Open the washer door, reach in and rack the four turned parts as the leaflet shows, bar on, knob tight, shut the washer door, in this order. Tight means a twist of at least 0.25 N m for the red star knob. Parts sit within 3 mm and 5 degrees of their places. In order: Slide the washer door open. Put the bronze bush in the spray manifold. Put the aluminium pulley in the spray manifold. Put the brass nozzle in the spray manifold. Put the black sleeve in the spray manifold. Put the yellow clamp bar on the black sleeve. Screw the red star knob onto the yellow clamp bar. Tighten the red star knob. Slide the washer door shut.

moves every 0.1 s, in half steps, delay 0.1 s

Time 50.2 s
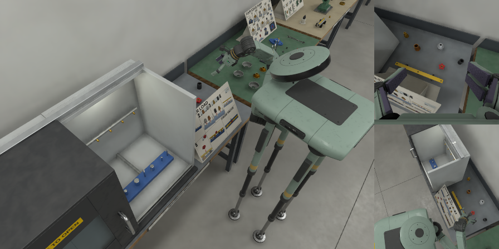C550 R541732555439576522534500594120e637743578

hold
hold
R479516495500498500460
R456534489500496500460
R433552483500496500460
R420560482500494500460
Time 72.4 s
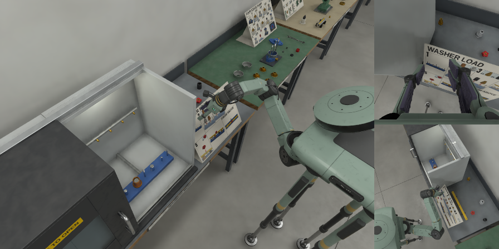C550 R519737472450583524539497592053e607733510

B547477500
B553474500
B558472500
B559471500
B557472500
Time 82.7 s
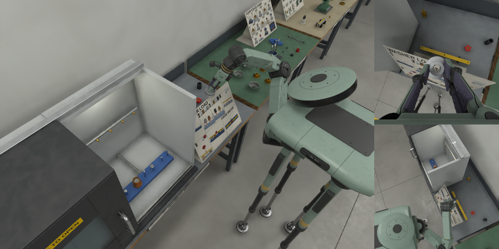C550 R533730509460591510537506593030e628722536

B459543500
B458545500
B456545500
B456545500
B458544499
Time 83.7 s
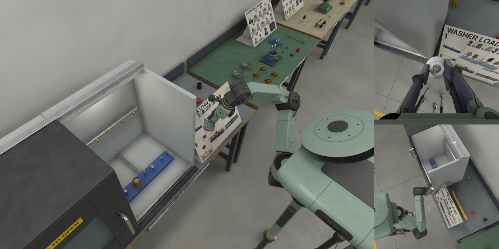C550 R528730448460591510538506593030e623722476

B475526500
B480521499
B484516499
B490511500
B495506500
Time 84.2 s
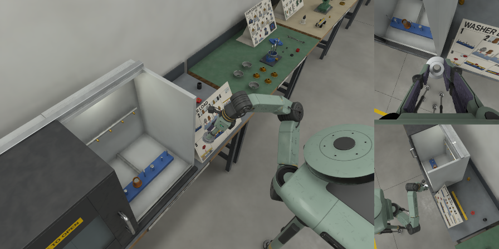C550 R527730432460591511538506592030e622722458

hold
hold
hold
hold
R481516484495512503500e488502504
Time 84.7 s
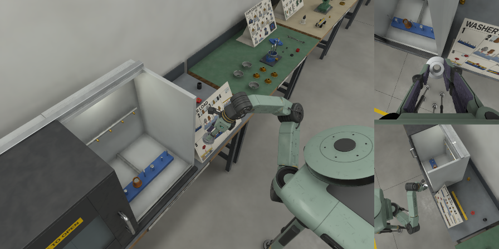C550 R527730432460591510538506592030e622722456

R458534468490524507500e464510511
R435550455489528508500e432522518
R419554449489524508500e412524517
R410554451493516505500e394528513
R406548453498508501500e391520500
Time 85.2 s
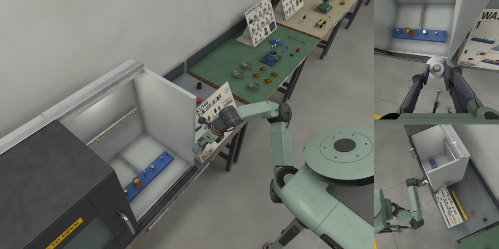C550 R512740422457590511554516583030e609725459

R403544455502502499500e381526493
R401542456503496498500e391520483
R398542459503494498500e398510473
R397540460506492498500e409502464
R398538462506492498500e402516461
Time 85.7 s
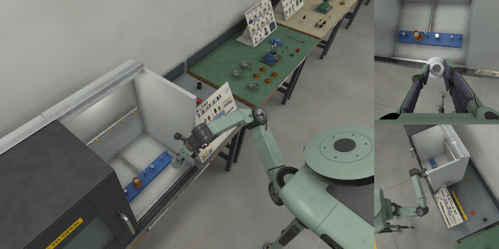C550 R487752411460591512554513583030e581730456

R400538462507492495500e397534457
R397540464507490495500e400532450
R397540464507490495500
R397540464507490495500
R396540465507490495500
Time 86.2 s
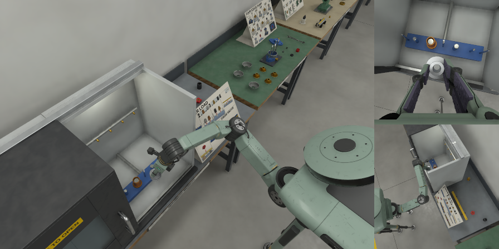C550 R461763401464592514548505588030e555735443

R393542469504488495500
R395542475502488496500
R395544478502490496500
R401546484502490496500
R419544493502492499500
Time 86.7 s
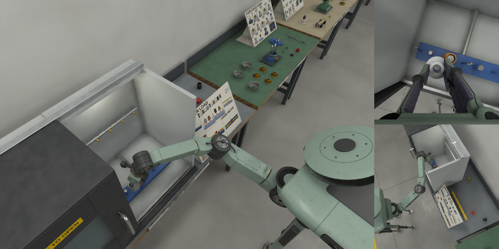C550 R434774394469594513540500592030e535741422

R442540504500494500500
R470522509501498502500
hold
hold
hold
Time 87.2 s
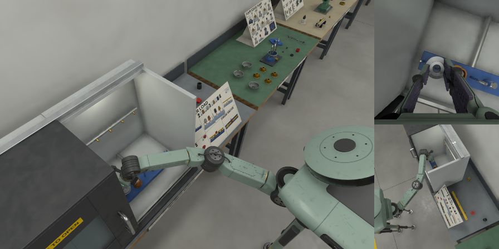C550 R424781394469594513537500593030e528746408

hold
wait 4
R498512501499500498500
R496524501
R497532500
R500532500
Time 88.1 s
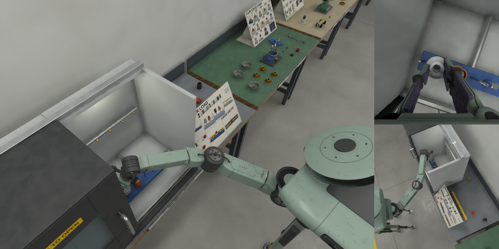C550 R423783394469594512537500593030e527747408

R501532502
R501532502
R500532500
R500528500
R500518500
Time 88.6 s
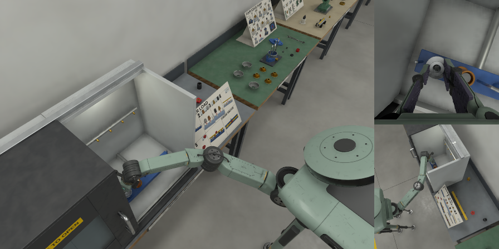C550 R423792394469594512537500593030e527751412

hold
hold
R500502500500500500514
R500502500500500500513
hold
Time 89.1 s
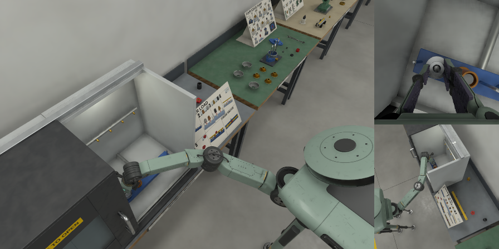C550 R423794394469594512537500593032e527752412

hold
hold
hold
R503486500
R508462497
R518444497500500500505
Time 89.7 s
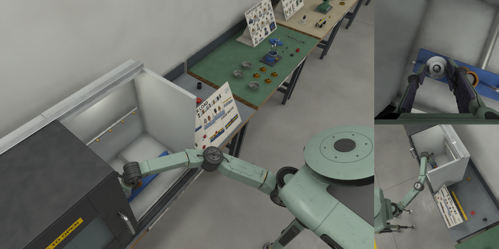C550 R423793394469594512537500593044e528752412

R530442501501498502500
R550454509503498505500
R580468517506496505500
R602478524507496507500
R612484527508496509500e581486607
